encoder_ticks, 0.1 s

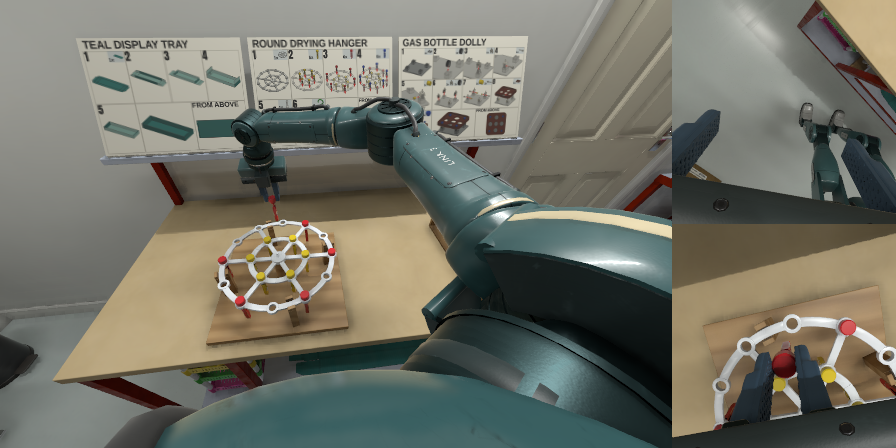R joints 97 27 -104 61 90 -78 65, 631 -228 1044, 17 -11 -98, -51 -86 1, 20. L joints -24 116 28 103 114 -87 24, 406 398 1162, 0 0 -100, 0 -100 0, 110. Torso joints 478. Base. Head -37 42. Camera 96 -51 1413, 59 -45 -67, -61 -79 0
3147,2353,862,2745,3068,1158,2793,20,1780,3370,2369,3221,3341,1060,2322,110,478,0,0,2048,1622,2523

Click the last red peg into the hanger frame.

3121,2245,880,2600,3070,1154,2758,0,1780,3369,2369,3221,3342,1060,2322,110,477,0,0,2048,1623,2523
